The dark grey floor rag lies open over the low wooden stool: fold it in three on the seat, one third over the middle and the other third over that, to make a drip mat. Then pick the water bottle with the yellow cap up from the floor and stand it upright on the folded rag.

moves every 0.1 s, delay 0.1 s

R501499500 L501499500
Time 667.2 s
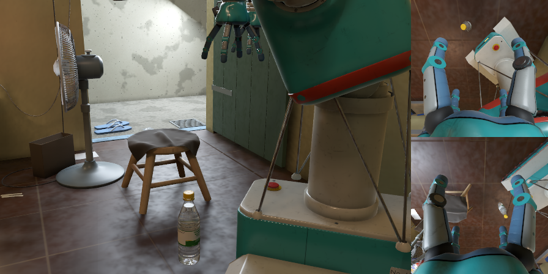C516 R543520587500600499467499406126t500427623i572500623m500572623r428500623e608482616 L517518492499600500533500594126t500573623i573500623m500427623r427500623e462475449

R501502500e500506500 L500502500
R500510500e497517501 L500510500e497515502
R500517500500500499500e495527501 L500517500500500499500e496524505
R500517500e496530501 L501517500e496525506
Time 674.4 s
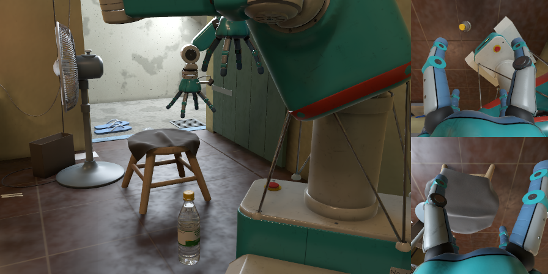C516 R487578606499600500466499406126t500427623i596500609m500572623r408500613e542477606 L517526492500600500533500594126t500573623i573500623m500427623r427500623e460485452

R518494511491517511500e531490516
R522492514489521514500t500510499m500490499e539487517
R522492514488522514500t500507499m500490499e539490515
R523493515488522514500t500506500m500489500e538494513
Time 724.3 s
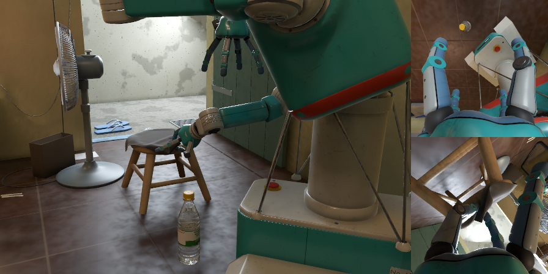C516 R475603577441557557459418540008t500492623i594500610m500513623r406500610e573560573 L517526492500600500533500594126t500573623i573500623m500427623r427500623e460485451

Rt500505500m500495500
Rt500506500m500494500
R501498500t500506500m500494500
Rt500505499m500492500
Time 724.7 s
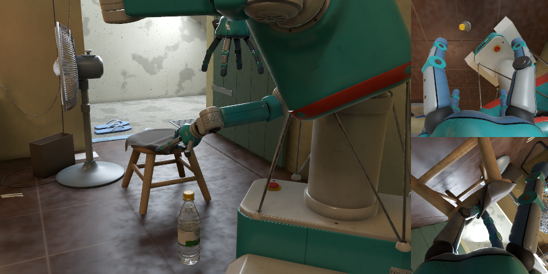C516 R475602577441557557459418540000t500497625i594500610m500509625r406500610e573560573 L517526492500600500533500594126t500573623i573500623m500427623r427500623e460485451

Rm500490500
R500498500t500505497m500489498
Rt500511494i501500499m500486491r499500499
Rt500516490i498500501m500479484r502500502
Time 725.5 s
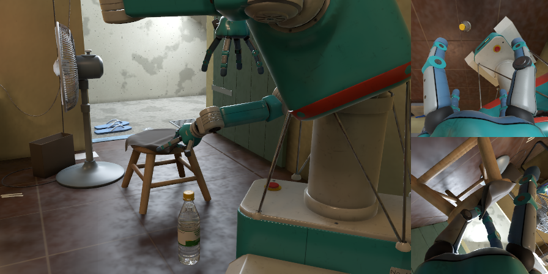C516 R475602577441557557459418540000t500500624i587500616m500508626r410500614e573560573 L517526492500600500533500594126t500573623i573500623m500427623r427500623e460485451

R501491504496494495500t500516490
R502481509491487489500
R499475511490483486500i499500500r502500501e498476543
R495474510492481485500i498500501
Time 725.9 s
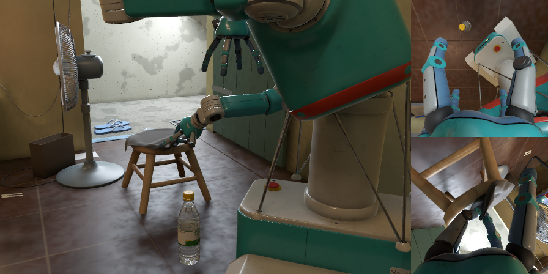C516 R476599579441565548449424541000t500500624i585500617m500508626r414500617e575557579 L517526492500600500533500594126t500573623i573500623m500427623r427500623e460485451

R489475509494480485500i497500502
R485476509497480485500i496500502
R482476509499480484500
R481476509499479484500i498500501
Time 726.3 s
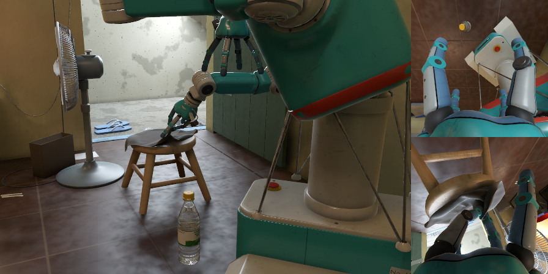C516 R471588583448582524421444524000t500501623i581500619m500509626r419500620e568545595 L517526492500600500533500594126t500573623i573500623m500427623r427500623e460485451

R481476508498479485500i497500501
R482477508498479485500
R481477508499479484500i497500501
R481477508499480485500i497500501
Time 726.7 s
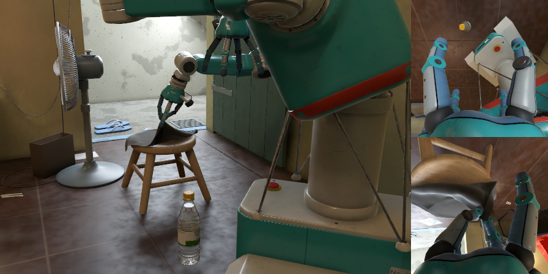C516 R464580586461592510408461500000t500501623i578500621m500509626r419500620e554532603 L517526492500600500533500594126t500573623i573500623m500427623r427500623e460485451

R488483505499486490500
R496493501
hold
hold
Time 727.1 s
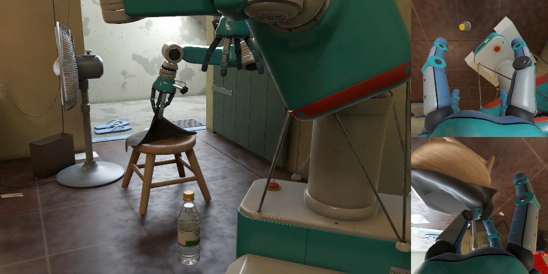C516 R459574588474597503405475481000t500501623i576500621m500509626r419500620e543525603 L517526492500600500533500594126t500573623i573500623m500427623r427500623e460485451

hold
hold
hold
hold
R499500501500499500500
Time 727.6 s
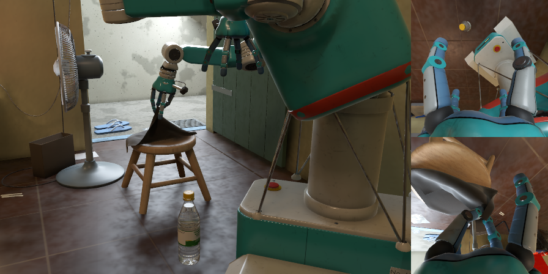C516 R459574588474597503405475481000t500501623i576500621m500509626r419500620e543525603 L517526492500600500533500594126t500573623i573500623m500427623r427500623e460485451

R490511504502495500500
R480522507503492500500
R476528509503490500500
R476528510504490500500
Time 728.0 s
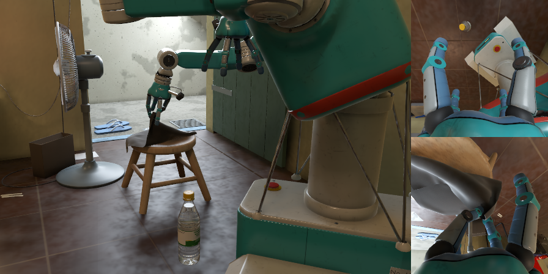C516 R453581590474597503407476473000t500501623i576500621m500509626r419500620e540526600 L517526492500600500533500594126t500573623i573500623m500427623r427500623e460485451

R476528510504490500500
R476527508504490501500
R482524502504491501500
R488521495503493502500
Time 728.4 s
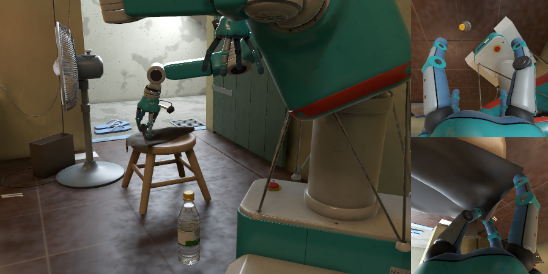C516 R442594594473596505412478458000t500501623i576500621m500509626r419500620e529527591 L517526492500600500533500594126t500573623i573500623m500427623r427500623e460485451

R493517488502496502500
R497514485502497502500
R499507489501498502500
hold
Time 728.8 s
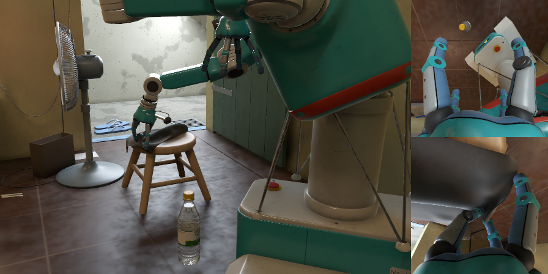C516 R439601589470595506416477451000t500501623i576500621m500509626r419500620e525529585 L517526492500600500533500594126t500573623i573500623m500427623r427500623e460485452

hold
hold
hold
R503489511500504500500
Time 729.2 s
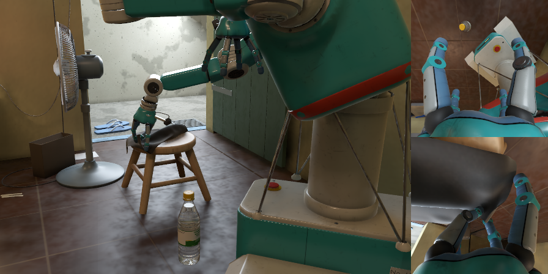C516 R439601589470595506416476451000t500501623i576500621m500509626r419500620e525530584 L517526492500600500533500594126t500573623i573500623m500427623r427500623e460485451

R506479522499507500500
R507473527499508499500
R506473525499508499500
R506470520498507498500
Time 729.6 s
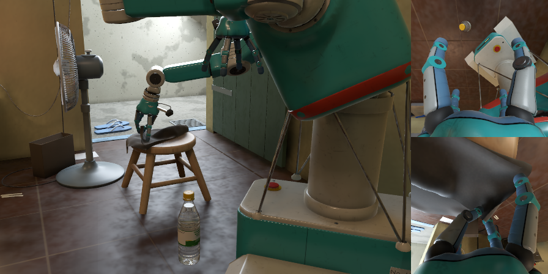C516 R441593598471595508411477460000t500501623i576500621m500509626r419500620e528527589 L517526492500600500533500594126t500573623i573500623m500427623r427500623e460485451

R506467514498506497500
R505463509497506496500e499481512
R505461506497506495500
R505460505497506494500
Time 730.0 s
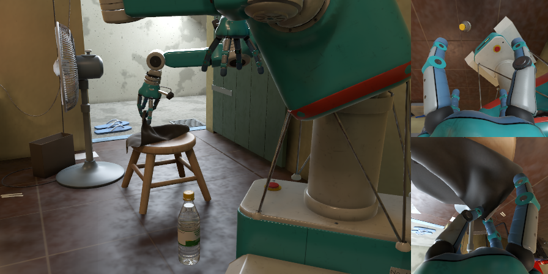C516 R444579604477597507407480470000t500501623i576500621m500509626r419500620e529521595 L517526492500600500533500594126t500573623i573500623m500427623r427500623e460485451

R505464504497506495500
R503476502498503497500
hold
hold
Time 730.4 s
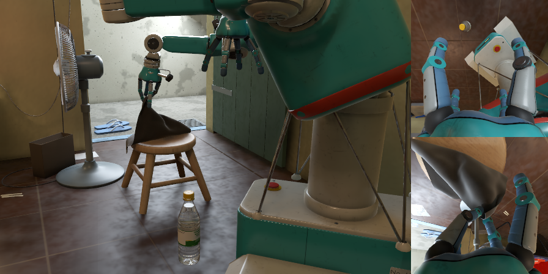C516 R446567605483598505404484476000t500501623i576500621m500509626r419500620e527514598 L517526492500600500533500594126t500573623i573500623m500427623r427500623e460485451

hold
hold
hold
hold
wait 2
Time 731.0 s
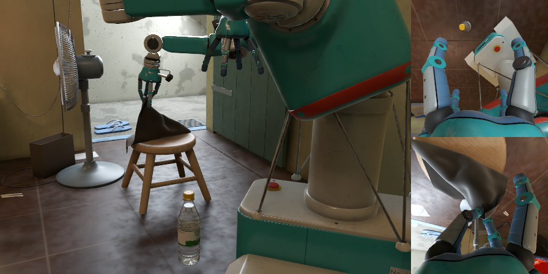C516 R446568605483598505404485476000t500501623i576500621m500509626r419500620e527514598 L517526492500600500533500594126t500573623i573500623m500427623r427500623e460485451

hold
R505505491501499500500
R510512482501497500500
R511516479501496500500
R509516480501496500500
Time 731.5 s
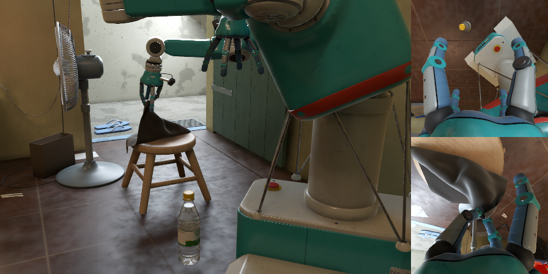C516 R448571601483598505405485474000t500501623i576500621m500509626r419500620e529517598 L517526492500600500533500594126t500573623i573500623m500427623r427500623e460485451

R507517480500496500500
R505519481500496500500
R504520481501496499500
R503518481501496499500
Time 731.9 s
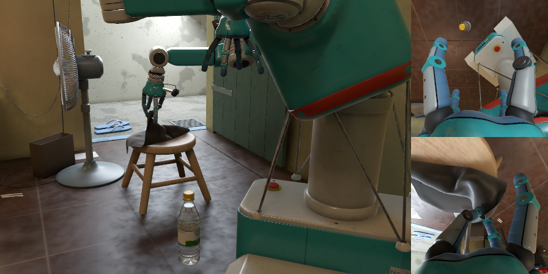C516 R451580591483598505407486467000t500501623i576500621m500509626r419500620e532522597 L517526492500600500533500594126t500573623i573500623m500427623r427500623e460485451

R502511489500498500500
R501503496
hold
hold
hold
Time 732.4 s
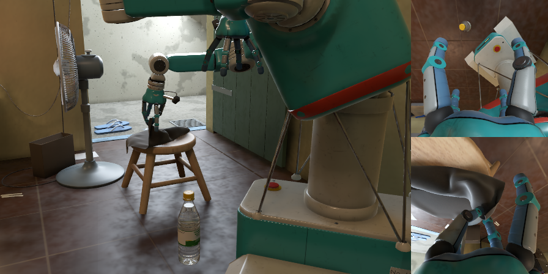C516 R452584587483598505408486465000t500501623i576500621m500509626r419500620e532525595 L517526492500600500533500594126t500573623i573500623m500427623r427500623e460485451

R500500500500499500500
R496508499501496501500
R491517497501494502500
R489521496501493503500
R489520497501493503500
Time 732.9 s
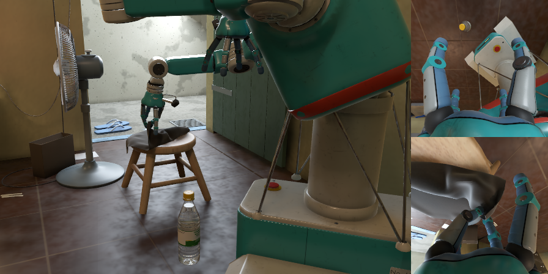C516 R450589587482598505410485460000t500501623i576500621m500509626r419500620e531526593 L517526492500600500533500594126t500573623i573500623m500427623r427500623e460485451

R489518498501494502500
R489516499501495502500
R489514499502496502500
R489513499502497502500
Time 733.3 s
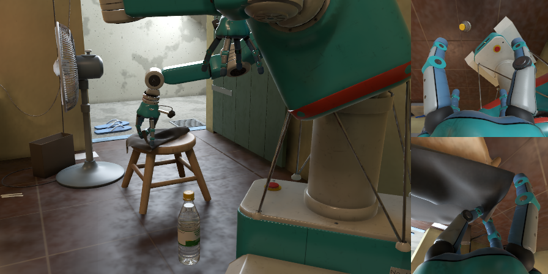C516 R444597586478598504414483452000t500501623i576500621m500509626r419500620e527529587 L517526492500600500533500594126t500573623i573500623m500427623r427500623e460485451

R493507499
R498501500500499501500
hold
hold
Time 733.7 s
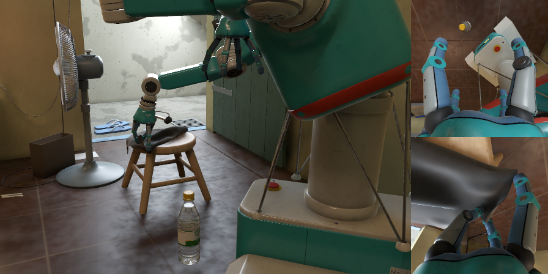C516 R441601586476597505416482449000t500501623i576500621m500509626r419500620e524529583 L517526492500600500533500594126t500573623i573500623m500427623r427500623e460485451

hold
Rt500514490r498500498
Rt500506494i504500498m500481487r494500496
Rt500490499i511500494m500499494r488500491
Rt500477501i516500491m500514497r489500492
Rt500479501i513500492m500516498
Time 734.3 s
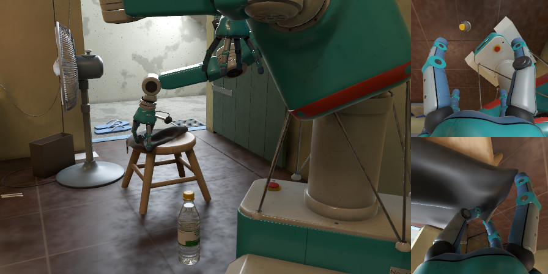C516 R441601586476597505416482449000t500500623i577500621m500509626r418500619e524529583 L517526492500600500533500594126t500573623i573500623m500427623r427500623e460485451

Rt500481500i510500493m500517500
Rt500492500i507500494m500509501
Rr496500497
hold
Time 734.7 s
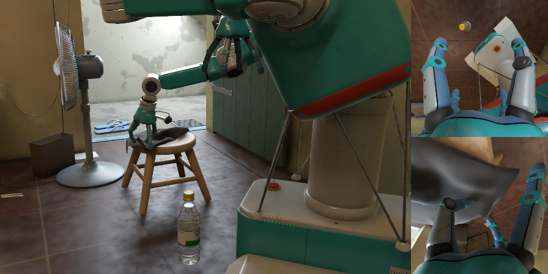C516 R441601586476597505416482449035t500476623i593500611m500524623r411500615e524529583 L517526492500600500533500594126t500573623i573500623m500427623r427500623e460485451

hold
R499489499m500499500r497500497
R498480498r497500497
R497472499r497500497
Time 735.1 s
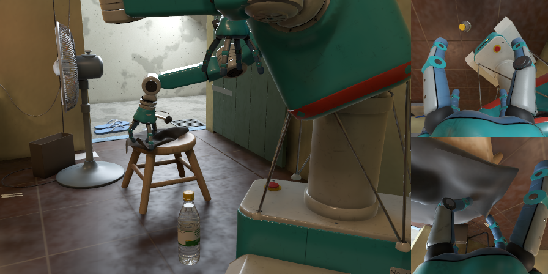C516 R441600585476597505416482449037t500475623i596500608m500525623r408500612e524529584 L517526492500600500533500594126t500573623i573500623m500427623r427500623e460485451

R500471501
R505474507500499498500r496500497
R511482515500498495500
R517490525500496493500
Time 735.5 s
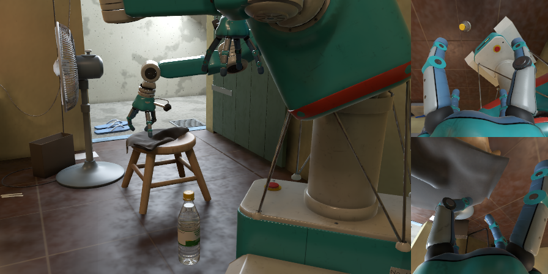C516 R441589587477597505416483448036t500475623i596500608m500525623r409500613e525525589 L517526492500600500533500594126t500573623i573500623m500427623r427500623e460485451

R523497533500495491500r497500497
R526501537500495490500r497500497
R525502536500495491500
R523504534500496494500r498500498
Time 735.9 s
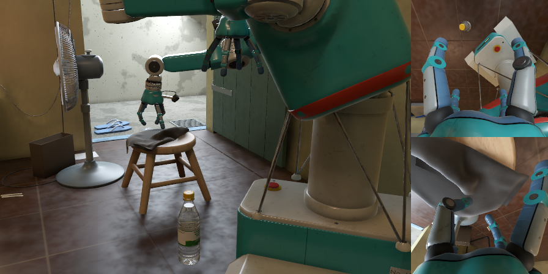C516 R449587598487599504418492443036t500475623i596500608m500525623r406500611e528522594 L517526492500600500533500594126t500573623i573500623m500427623r427500623e460485451

R521507532499497497500e510496511
R520508532499498499500
R518507530500498499500r498500498
R512504518
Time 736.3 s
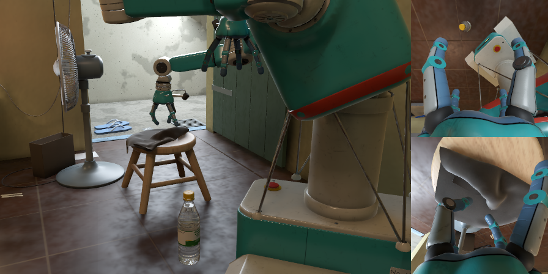C516 R460591614495600503421498439036t500475623i596500608m500525623r407500612e532520598 L517526492500600500533500594126t500573623i573500623m500427623r427500623e460485451

Rr498500498
Rr498500498
Rr498500498
Rr498500498
hold
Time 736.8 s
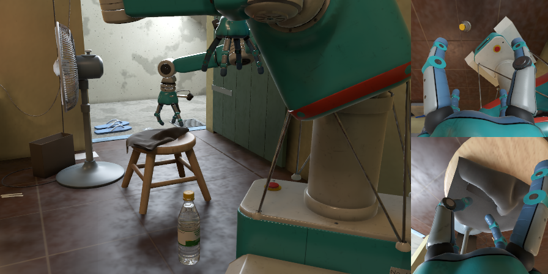C516 R463592619496600503422498438036t500475623i596500608m500525623r409500613e533520599 L517526492500600500533500594126t500573623i573500623m500427623r427500623e460485451

hold
R500498499r496500497
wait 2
Rr497500497
Rr497500497
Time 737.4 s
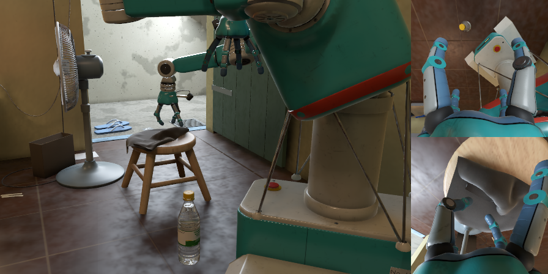C516 R463592619496600503422498438036t500475623i596500608m500525623r407500611e533520599 L517526492500600500533500594126t500573623i573500623m500427623r427500623e460485451

R500503500t500506500m500495500
R500511500
R501517499m500495500
R503516499t500504498i499500501m500493498
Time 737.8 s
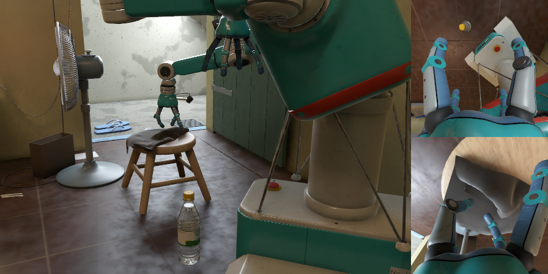C516 R462596619496600503422498438028t500480623i596500608m500521623r407500612e532521598 L517526492500600500533500594126t500573623i573500623m500427623r427500623e460485451

R506511499t500501500i500500501m500498500r498500498
R510504499
R512500499
R513499499r496500496
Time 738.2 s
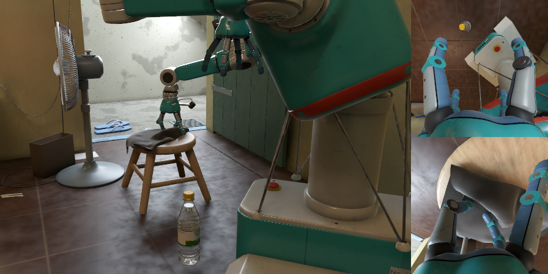C516 R465600618496600503422498438023t500482623i597500608m500518623r408500612e534524597 L517526492500600500533500594126t500573623i573500623m500427623r427500623e460485451

R513498502i501500499
R513497506i502500498
R513497508
R513497509
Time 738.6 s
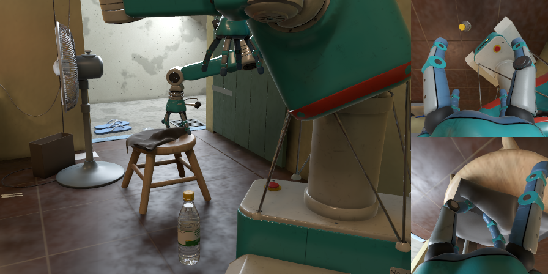C516 R471600620495600503422498438024t500482623i595500610m500518623r408500612e540525602 L517526492500600500533500594126t500573623i573500623m500427623r427500623e460485451

R513497508
R513496505
R513494501
R513491497
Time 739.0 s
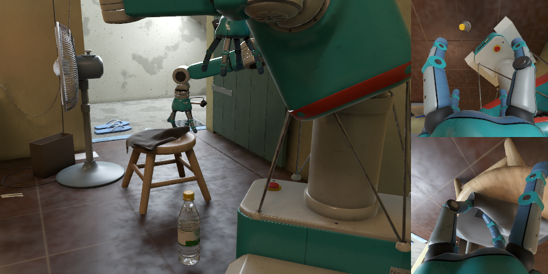C516 R477599623495600503422498438024t500482623i595500610m500518623r408500612e546524605 L517526492500600500533500594126t500573623i573500623m500427623r427500623e460485451

R511487496
R507482496
R503482497
R502490499
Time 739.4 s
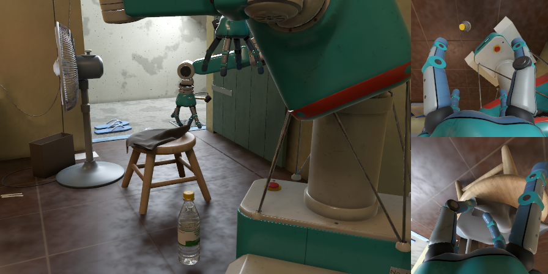C516 R480593621495600503422498438024t500482623i595500610m500518623r408500612e552522609 L517526492500600500533500594126t500573623i573500623m500427623r427500623e460485451

hold
hold
hold
R502499503492499509500t500497500m500503500
R504499507485499517500
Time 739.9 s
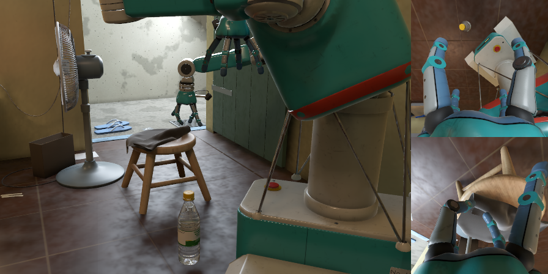C516 R481592621496600503422498438024t500482623i595500610m500518623r408500612e553521609 L517526492500600500533500594126t500573623i573500623m500427623r427500623e460485451

R505499510483499520500m500503500
R503499509482499520500
R504499509482499520500
R504500509482500520500
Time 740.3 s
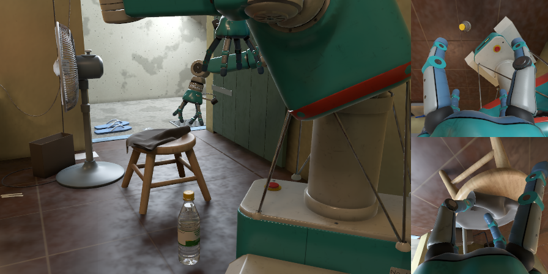C516 R482592624470593478428463441029t500479623i595500610m500521623r408500612e564524611 L517526492500600500533500594126t500573623i573500623m500427623r427500623e460485451

R504501508482500520500
R503502507484499520500
R502508503490499513500
R500512500496500505500
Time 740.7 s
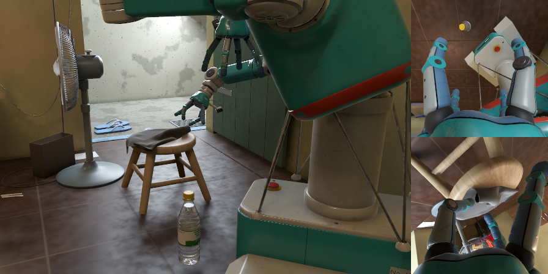C516 R483593627445571457444430455030t500479623i595500610m500522623r408500612e565530607 L517526492500600500533500594126t500573623i573500623m500427623r427500623e460485451

R499507499499500502500
hold
hold
R497500496500493499500
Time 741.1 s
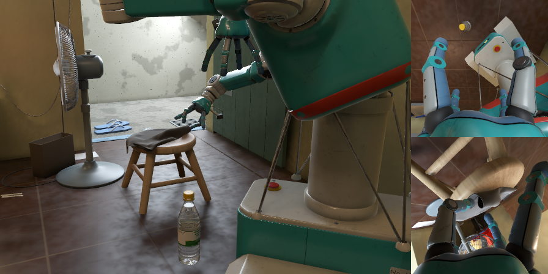C516 R482596627441567454448425458030t500479623i595500610m500522623r408500612e561532605 L517526492500600500533500594126t500573623i573500623m500427623r427500623e460485451

R495501493500488499500
R493500490500491500500
R494499490
R493499490500499500500
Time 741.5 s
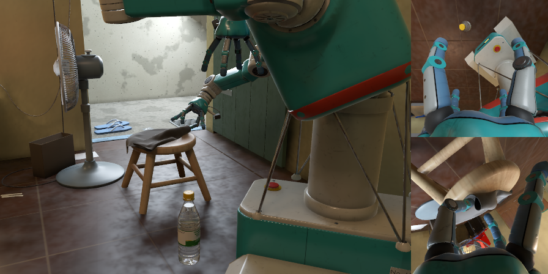C516 R480597625447567448453426453030t500479623i595500610m500522623r408500612e552530603 L517526492500600500533500594126t500573623i573500623m500427623r427500623e460485451

R494498491
R496498494
hold
hold
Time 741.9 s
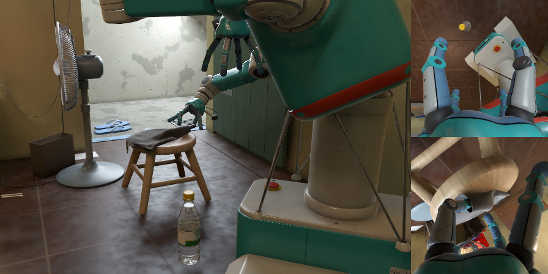C516 R478597621448567447453426452030t500479623i595500610m500522623r408500612e553532603 L517526492500600500533500594126t500573623i573500623m500427623r427500623e460485451

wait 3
R501498501
hold
hold
R501499500
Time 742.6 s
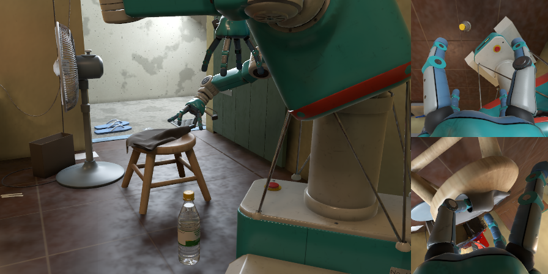C516 R478597621448567447453426452030t500479623i595500610m500522623r408500612e553532603 L517526492500600500533500594126t500573623i573500623m500427623r427500623e460485451

hold
Rt500505500m500496500
Rt500506500m500495500
Rt500506500m500495500
R500498501t500506500m500494500
Rt500506500i502500498m500494500
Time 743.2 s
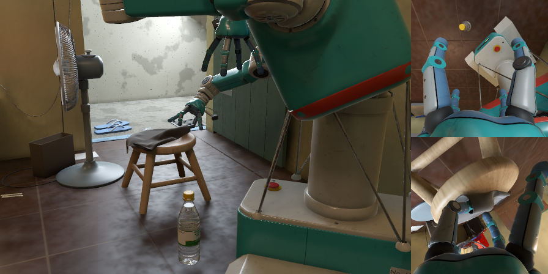C516 R478597621448567447453426452020t500484624i595500610m500517623r408500612e553532603 L517526492500600500533500594126t500573623i573500623m500427623r427500623e460485451

Rt500506500m500494500
Rt500506500m500494500
Rt500506500m500494500
Rt500506499m500494499
